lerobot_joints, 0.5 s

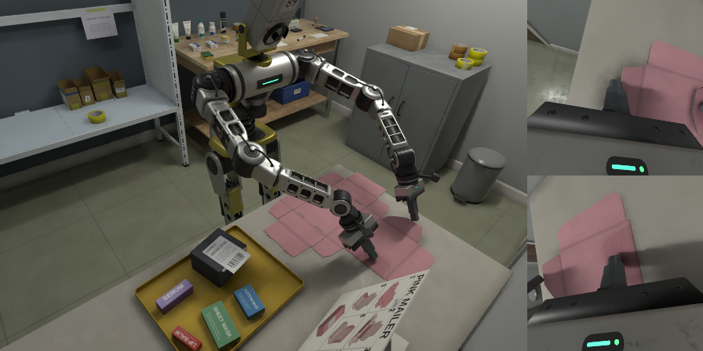R joints 71 12 -89 46 -111 37 -132, 681 -61 883, 56 28 -78, -1 -94 -34, 0. L joints 75 23 -94 53 -112 43 -137, 682 176 895, 55 -10 -83, 1 -99 13, 0. Torso joints 467. Base. Camera 927 -754 1684, -58 53 -62, 65 76 4
{"right_j1.pos": 70.8, "right_j2.pos": 12.2, "right_j3.pos": -88.9, "right_j4.pos": 46.4, "right_j5.pos": -110.8, "right_j6.pos": 37.0, "right_j7.pos": -132.5, "right_grip.pos": 0, "left_j1.pos": 75.4, "left_j2.pos": 23.3, "left_j3.pos": -94.0, "left_j4.pos": 53.2, "left_j5.pos": -111.8, "left_j6.pos": 43.4, "left_j7.pos": -137.2, "left_grip.pos": 0, "t1.pos": 467.1, "forward.pos": 0.0, "left.pos": 0.0, "turn_left.pos": 0.0}

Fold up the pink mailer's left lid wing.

{"right_j1.pos": 70.4, "right_j2.pos": 11.5, "right_j3.pos": -88.9, "right_j4.pos": 45.0, "right_j5.pos": -110.1, "right_j6.pos": 36.8, "right_j7.pos": -133.6, "right_grip.pos": 0, "left_j1.pos": 73.8, "left_j2.pos": 22.6, "left_j3.pos": -88.7, "left_j4.pos": 54.0, "left_j5.pos": -104.3, "left_j6.pos": 39.6, "left_j7.pos": -139.2, "left_grip.pos": 0, "t1.pos": 466.7, "forward.pos": 0.0, "left.pos": -0.1, "turn_left.pos": 0.0}
